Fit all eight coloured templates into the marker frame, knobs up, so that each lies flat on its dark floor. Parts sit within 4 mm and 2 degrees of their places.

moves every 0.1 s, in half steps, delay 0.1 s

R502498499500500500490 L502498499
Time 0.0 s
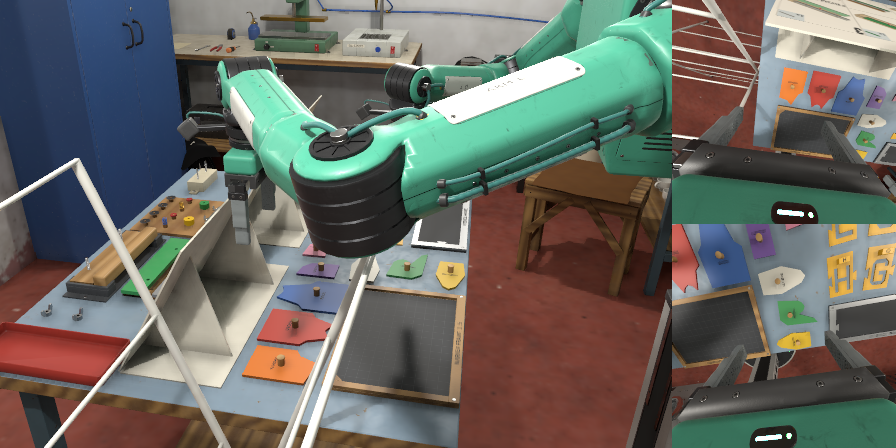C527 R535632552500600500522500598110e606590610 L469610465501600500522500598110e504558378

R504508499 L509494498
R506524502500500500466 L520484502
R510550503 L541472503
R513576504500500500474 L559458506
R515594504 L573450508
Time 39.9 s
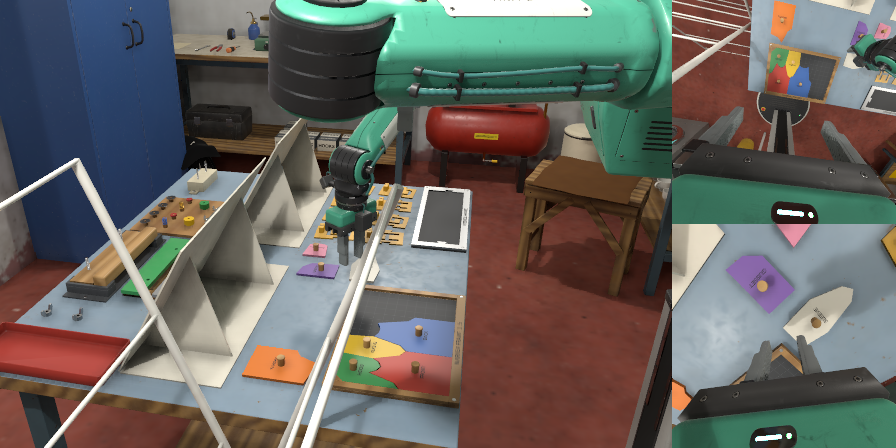C527 R506671547500600500571500571036e562567602 L527570472501600499522500598110e499528384

R447496591
R448498589500500500500
R451498584
R456498575
R467498557
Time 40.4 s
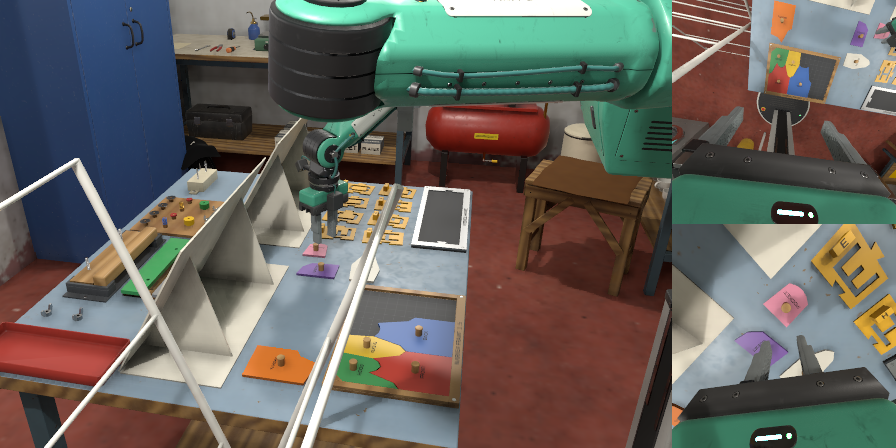C527 R491671571500600500571500571036e563565604 L527570472501600499522500598110e499528384

R479498538
R491498516
hold
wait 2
R502496499500502500500
R508496500500500500500
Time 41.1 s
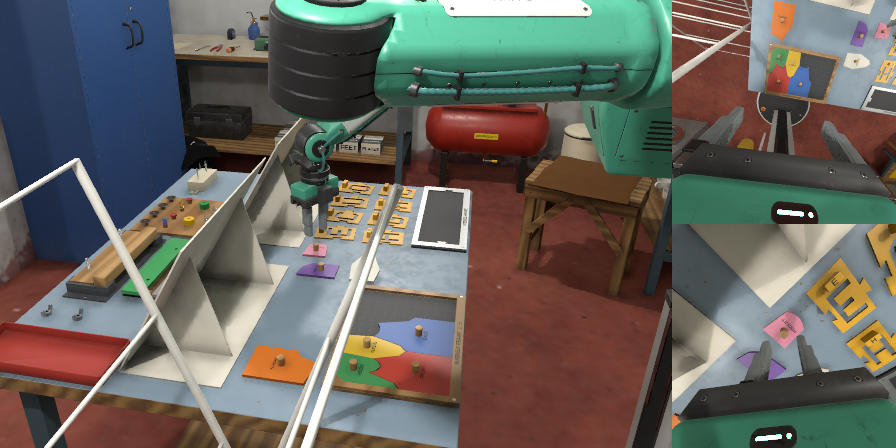C527 R487671578500600500571500571036e562566603 L527570472501600499522500598110e499528384

R522496504500496500500
R542494508500490500500e521484522
R563490513500486500500
R579488516500482500500
R588488519500480500500
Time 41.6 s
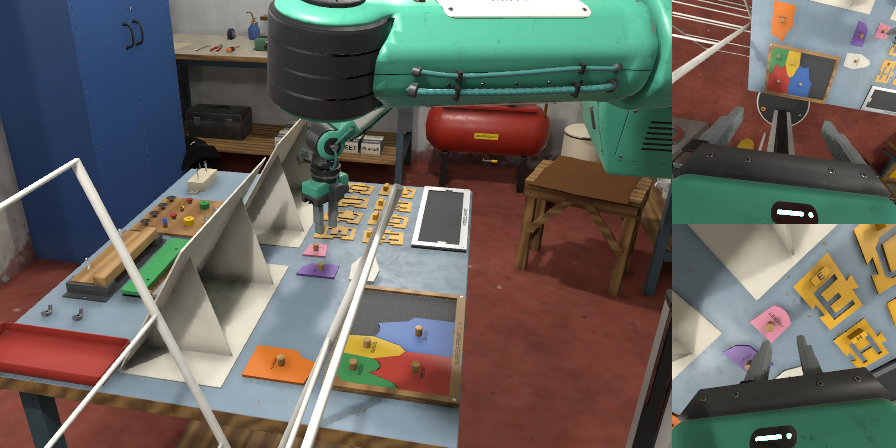C527 R495670580500600500566500575036e568562608 L527570472501600499522500598110e499528384

R590488519500480500500
R584488518500480500500
R567490513500484500500
R547494509500488500500
R528496504
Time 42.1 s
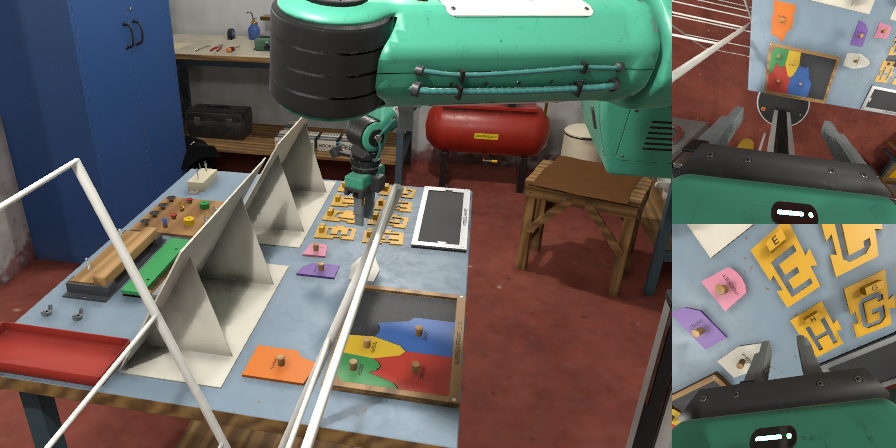C527 R517668585499600500552500586036e584557620 L527570472501600499522501598110e499528384

R513496499501498498500
hold
hold
R502498499
B499501504
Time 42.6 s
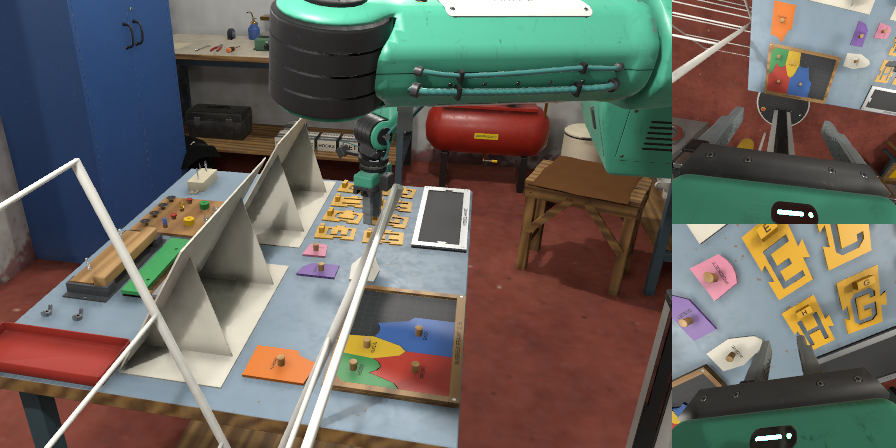C527 R521667586500600500549500587036e587556621 L527570472501600499522501598110e499528384

B496503516
R501496496 B491505533
L503498488502500501500 B487507548
L505498489 B484509559
B482510565
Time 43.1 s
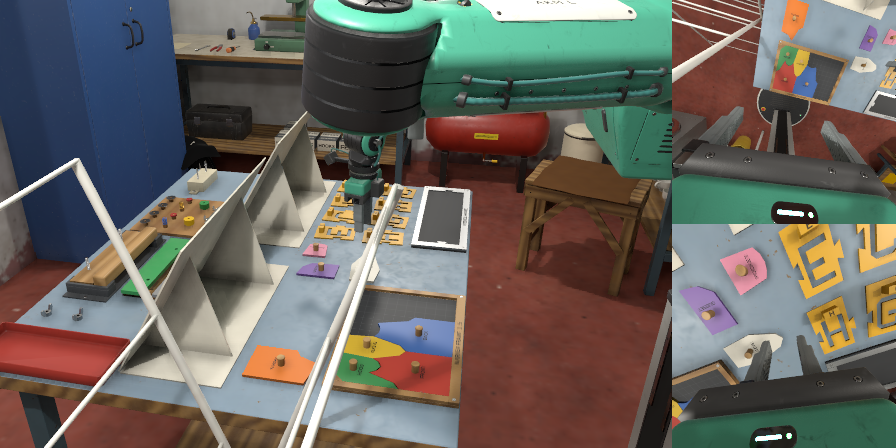C527 R515668577500600500543500590036e576556614 L529570464501600499515501599110e510528370

B481510565
B483509559
B487507550
B491505536
B495503518
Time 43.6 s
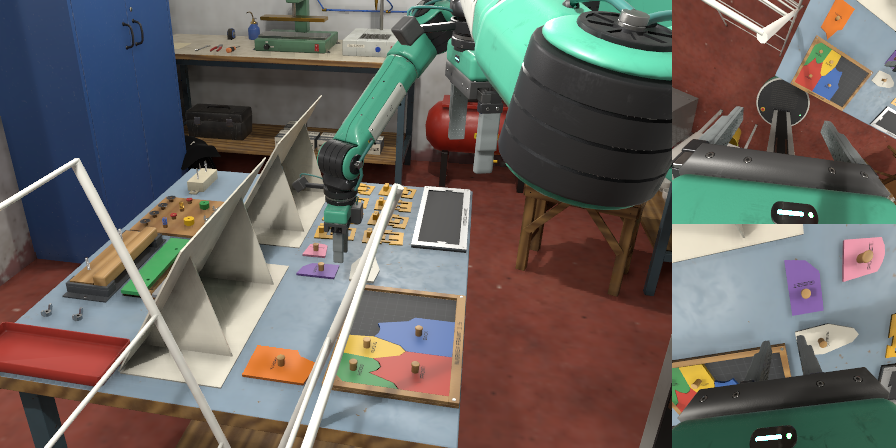C527 R500667539500600500520500598036e552556593 L542570432501600500491500600110e542528340

hold
hold
hold
hold
hold
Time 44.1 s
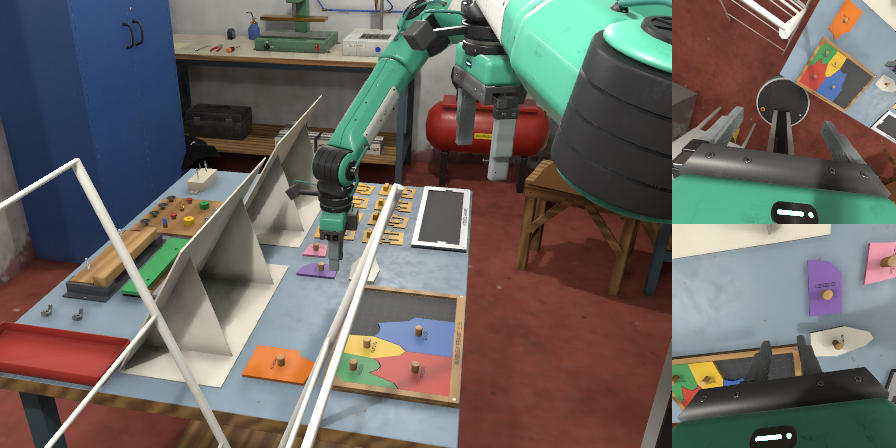C527 R499667534500600500516500599036e549556589 L543570429501600500487500599110e548528337

hold
hold
hold
R499500512500504500500
R494500527500510500500
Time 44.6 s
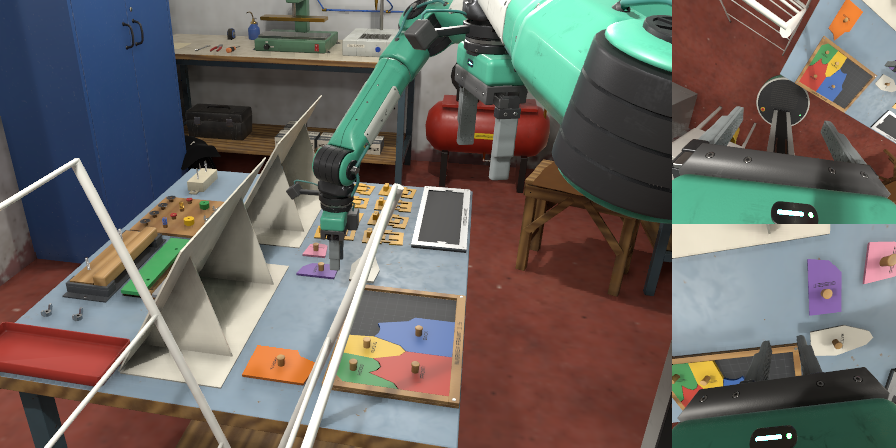C527 R499667534500600500517500599036e549556589 L544570429501600500487500599110e548528337

R488502549500518500500
R483504568500526500500
R480506586500530500500
R476506591500532500500
R476504593500534500500
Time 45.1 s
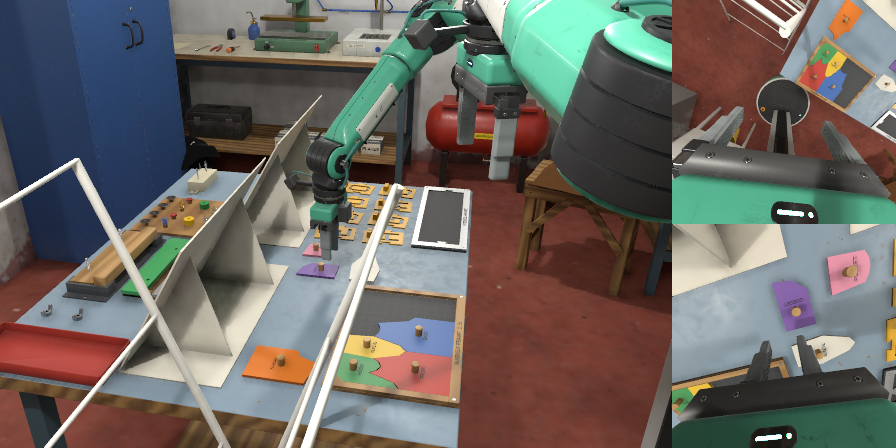C527 R495669549500600500535500594036e554556593 L544570429501600500487500599110e548528337

R477504589502534501500
R478506585501532502500
R481504574499528502500
R486502556500520500500
R492500537500512500500e491502493
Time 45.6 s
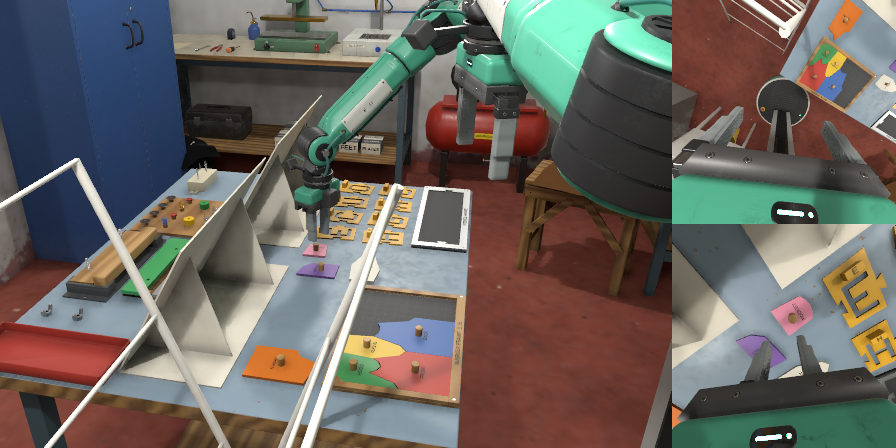C527 R488671573500600500561500579036e558556596 L544570429501600500487500599110e548528337

R496498515502506501500
hold
hold
hold
hold
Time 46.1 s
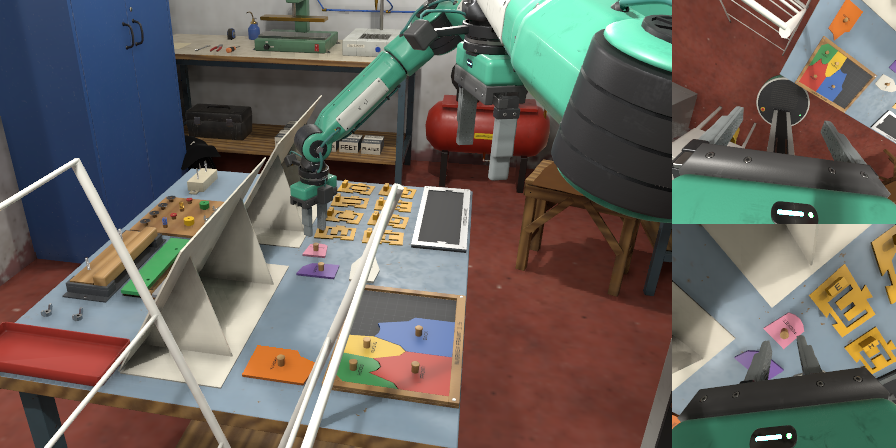C527 R487671578500600500566500575036e557556595 L544570429501600500487500599110e548528337

hold
R503498497
hold
R503496497
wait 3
R502510499
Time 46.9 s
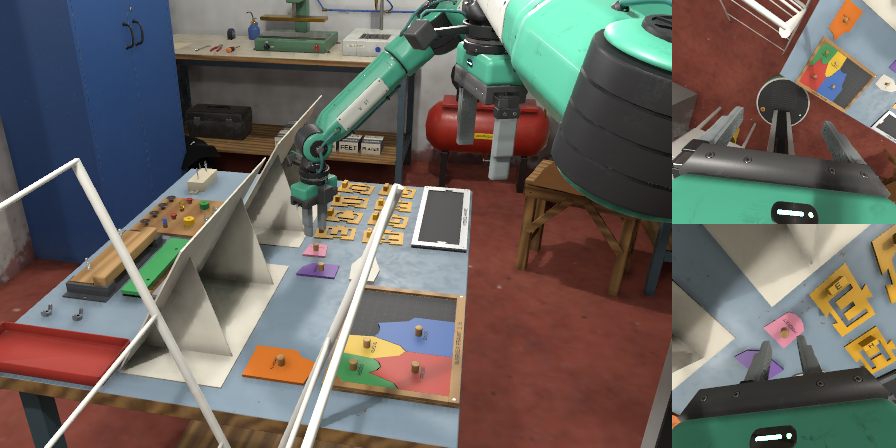C527 R487671578500600500566500575036e557556595 L544570429501600500487500599110e548528337

R502524499
R503534497
R502538499
R502534499
R502526499
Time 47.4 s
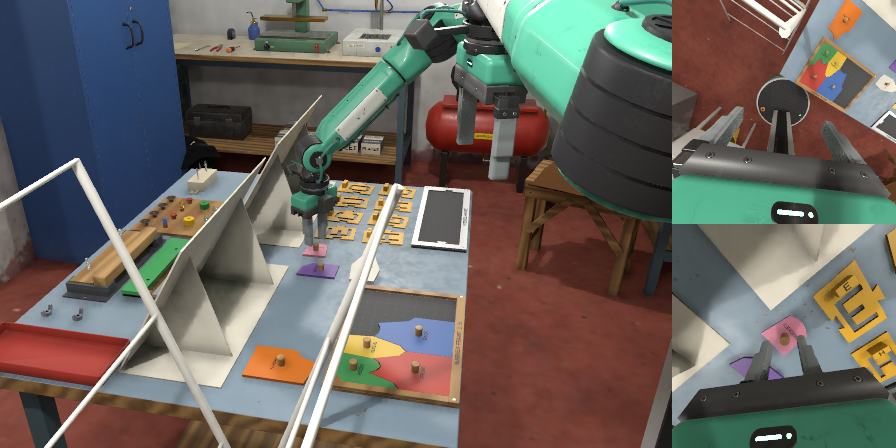C527 R487678578500600500566500575036e555561592 L544570429501600500487500599110e548528337

R503512497499502502500
hold
R502496501500500500500
R502496499500500500464
hold
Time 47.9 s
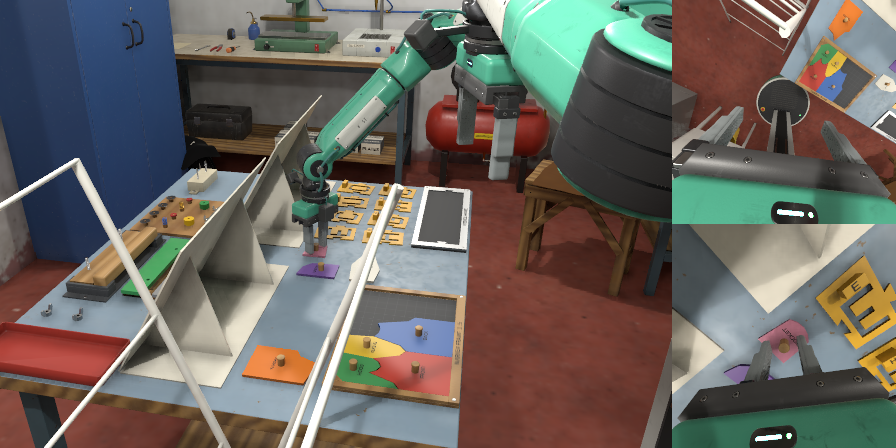C527 R487682578500600500566500575036e555563591 L544570429501600500487500599110e548528337

hold
hold
hold
R502486499
R502476499
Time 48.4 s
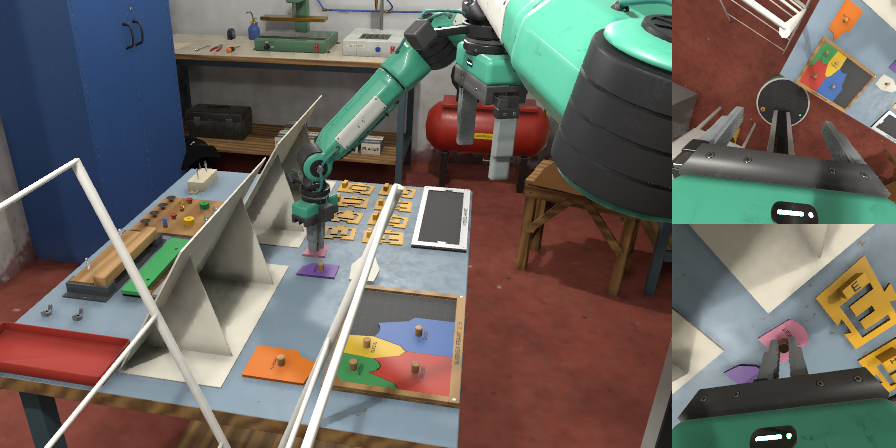C527 R487682578500600500566500575013e555563591 L544570429501600500487500599110e548528337

R502462499
R502454499
R500458500
R502470499
R502484499
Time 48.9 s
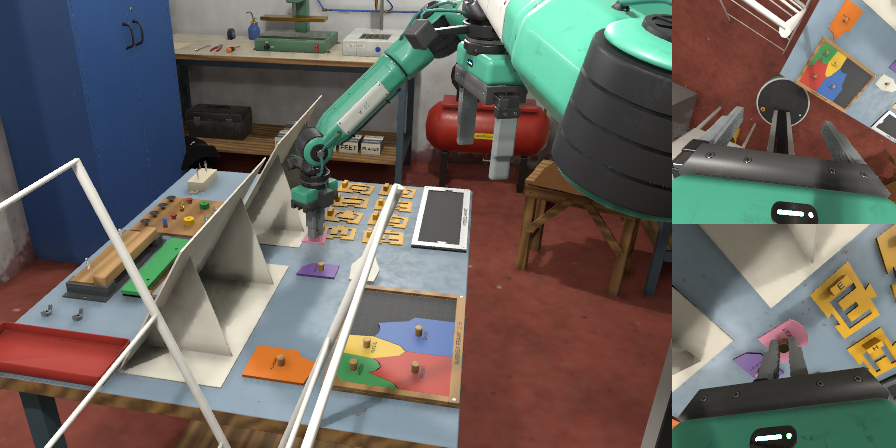C527 R487673578500600500566500575013e557558595 L544570429501600500487500599110e548528337

hold
hold
hold
R507496481500508500500
R513496462500520500500
R522498438502534501500
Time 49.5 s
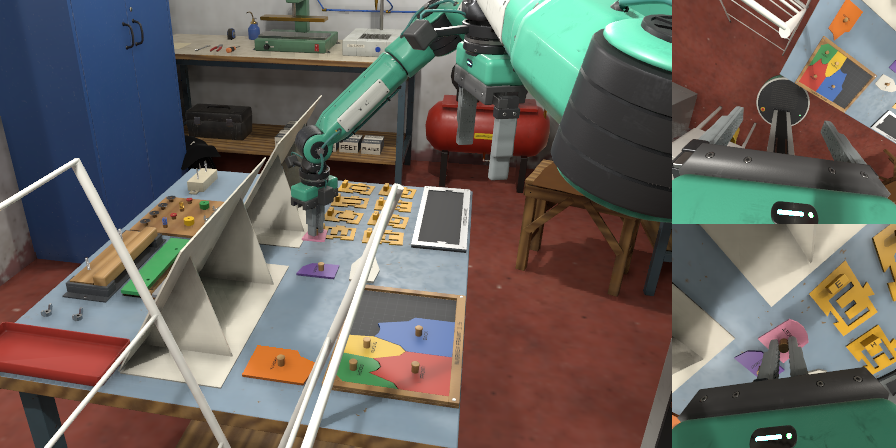C527 R487672577500600500568500573013e557557595 L544570429501600500487500599110e548528337

R528498416500546500500
R531498403500552500500e481500486
R533498397500556500500
R533496397500560500500
R535496398500560500500
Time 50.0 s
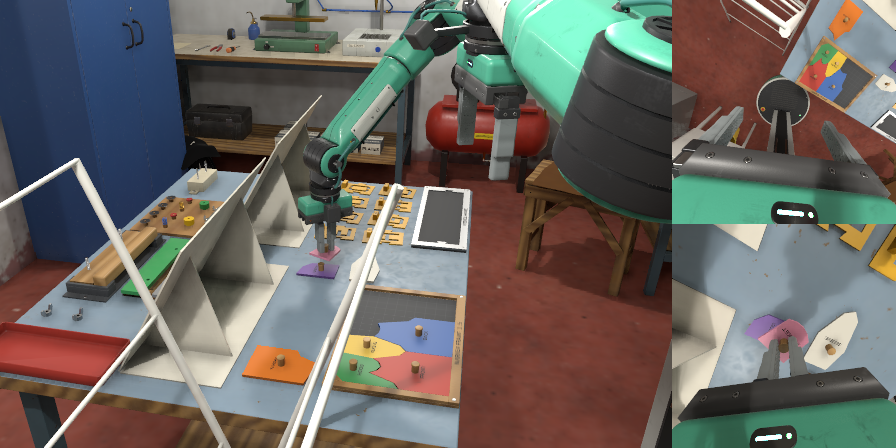C527 R493672558499600500590500544013e554557593 L544570429501600500487500599110e548528337

R534498395500560500500
R534498395500560500500
R534498395500560500500
R534498395500558500500e470526458
R533498399500558500500e471528456
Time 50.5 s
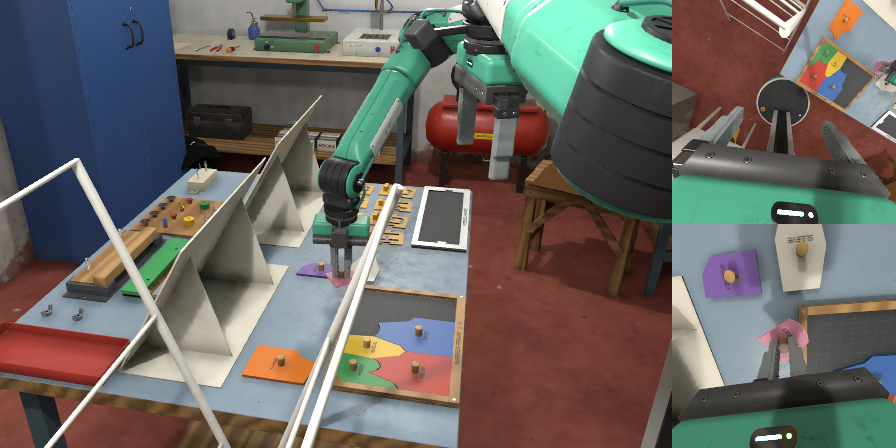C527 R502672527500600501599500483013e549563586 L544570429501600500487500599110e548528337

R532500401500556500500e474534453
R530508407500552500500e477540450
R525516418499546502500e481540451
R518524445499532502500
R510526472500516500500
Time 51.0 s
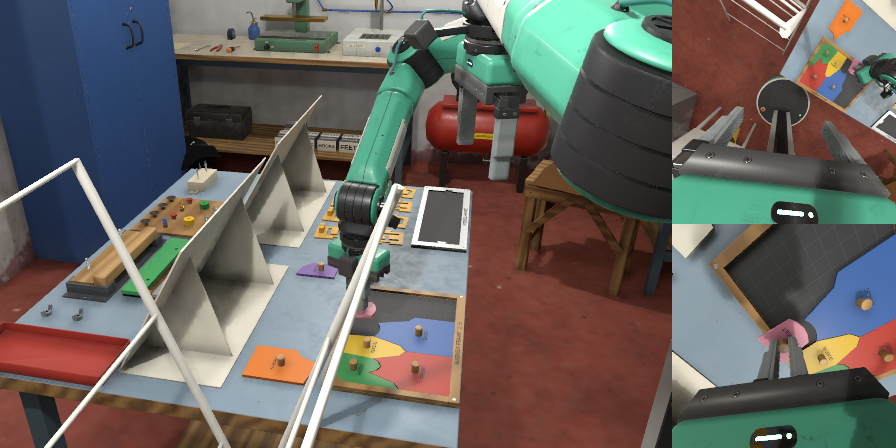C527 R510674501500600501579501438013e543572574 L544570428501600500487500599110e547528337

R507518490498506499500
hold
hold
hold
R502500501502502501500
